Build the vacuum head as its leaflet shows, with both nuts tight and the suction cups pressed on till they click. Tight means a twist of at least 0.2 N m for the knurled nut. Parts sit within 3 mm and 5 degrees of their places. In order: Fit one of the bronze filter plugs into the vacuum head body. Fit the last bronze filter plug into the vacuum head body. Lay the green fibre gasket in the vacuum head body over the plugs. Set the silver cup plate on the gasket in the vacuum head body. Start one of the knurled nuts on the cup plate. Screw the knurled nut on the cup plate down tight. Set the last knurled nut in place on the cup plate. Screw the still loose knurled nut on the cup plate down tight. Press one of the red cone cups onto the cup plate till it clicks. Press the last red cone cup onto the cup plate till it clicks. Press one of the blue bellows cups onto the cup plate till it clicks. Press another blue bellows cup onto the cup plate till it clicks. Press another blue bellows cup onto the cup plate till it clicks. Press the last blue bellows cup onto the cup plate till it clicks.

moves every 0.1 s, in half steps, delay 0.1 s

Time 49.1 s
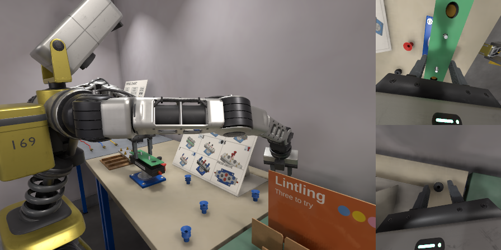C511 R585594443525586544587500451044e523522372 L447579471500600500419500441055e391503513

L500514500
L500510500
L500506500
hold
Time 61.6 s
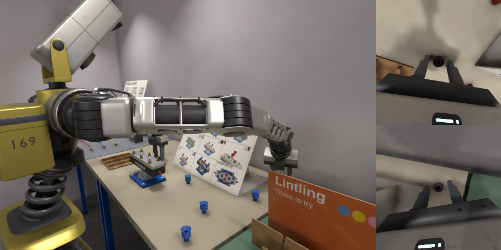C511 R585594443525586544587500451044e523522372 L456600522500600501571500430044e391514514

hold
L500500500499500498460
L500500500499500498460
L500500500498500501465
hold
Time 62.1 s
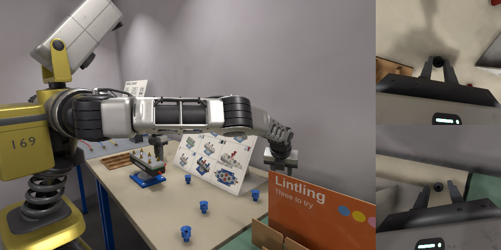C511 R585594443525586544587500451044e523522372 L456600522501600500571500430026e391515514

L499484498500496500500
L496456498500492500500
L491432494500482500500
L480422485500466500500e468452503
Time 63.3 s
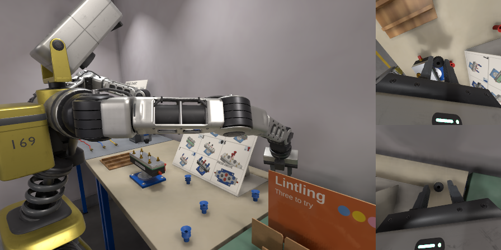C511 R585594443525586544587500451044e523522372 L445568499501600501599499514026e377492513

L495484403498440501500e530464481
L497508424500460500500
L498528452500478500500
L499534478
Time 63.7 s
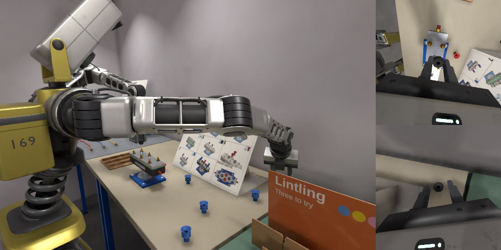C511 R585594443525586544587500451044e523522372 L444564478500600501583500556026e383484509

L501526494497498500500
hold
hold
hold
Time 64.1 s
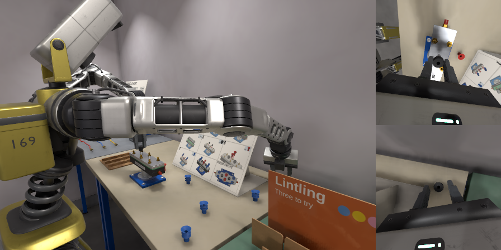C511 R585594443525587544587500451044e523522372 L444569475500600500581500559026e386486509

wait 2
L500504500
L501508502
L501514502
L500516500
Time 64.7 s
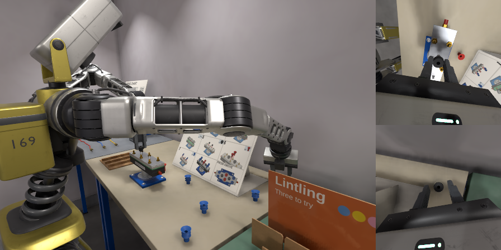C511 R585594443525586544587500451044e523522372 L444570476500600500581500559026e386487509

L500516500
L500514500
L500508500
hold
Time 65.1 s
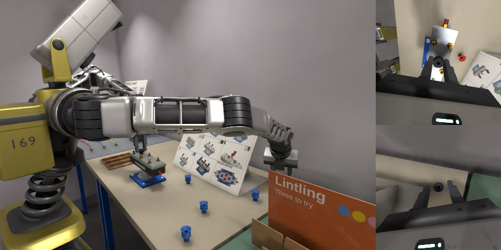C511 R585594443525586544587500451044e523522372 L444573475500600500581500559026e388488509

hold
L501502502500548500500
L501504502500596500500e501512504
L501504502500614500500
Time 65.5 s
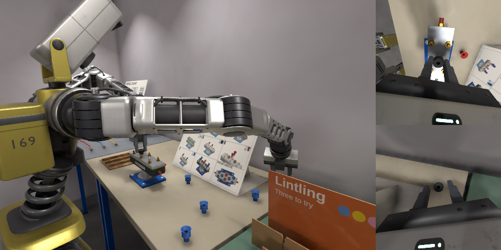C511 R585594443525586544587500451044e523522372 L444573475500600500593500538026e387489510

L501504502502618499500
L501504502500618500500e499516506
L502504499500616500500
L502504499500616500500
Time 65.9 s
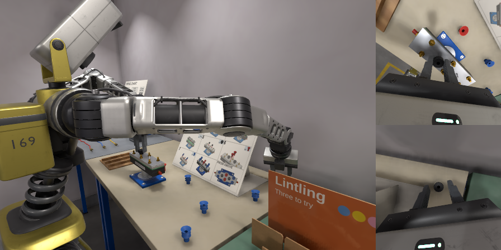C511 R585594443525586544587500451044e523522372 L444574475500600500588500453026e387492511

L502504499500618500500e501514504
L502504499500618500500
L502504499500618500500e500510503
L502504499500618500500
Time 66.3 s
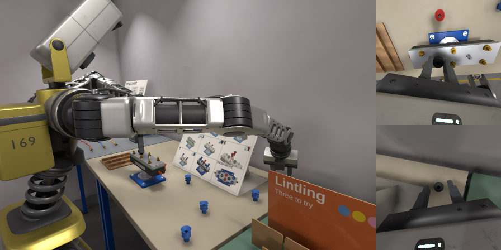C511 R585594443525586544587500451044e523522372 L444574475500600500520500402026e387495512

L502504499500616500500
L502504499500616500500e501512504
L502504499500618500500
L500504500500618500500e501510502
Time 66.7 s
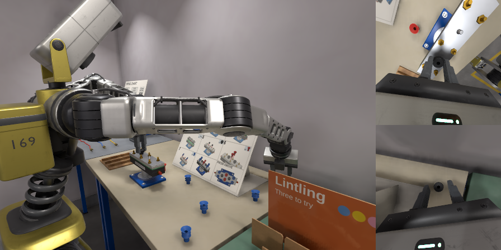C511 R585594443525586544587500451044e523522372 L444574475500600500438500422026e386498513

L500504500500618500500
L500504500500618500500e498506501
L500504500500616500500
L500504500500616500500
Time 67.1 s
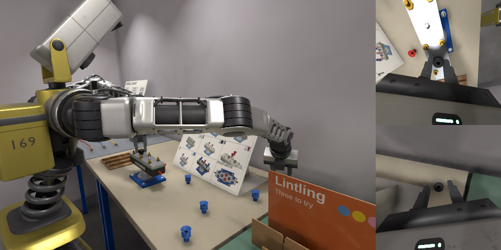C511 R585594443525586544587500451044e523522372 L444574475500600500400500498026e386499513

L500504500500618500500e500510503
L500504500500618500500
L500504500500618500500
L500504500500618500500e501508502
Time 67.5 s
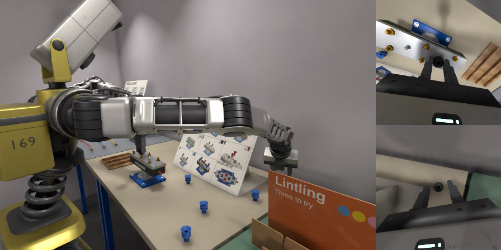C511 R585594443525586544587500451044e523522372 L444574475500600500435500576026e385501514

L500504500500616500500
L500504500500616500500
L500504500500610500500e500506500
L500504500500570500500
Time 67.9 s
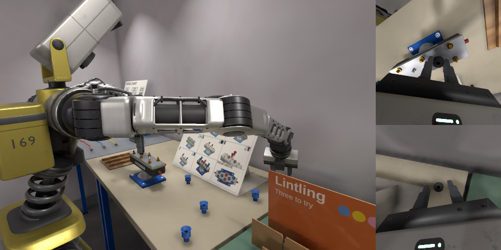C511 R585594443525586544587500451044e523522372 L444574475500600500516500599026e385503515

hold
hold
hold
L500502500500452500510
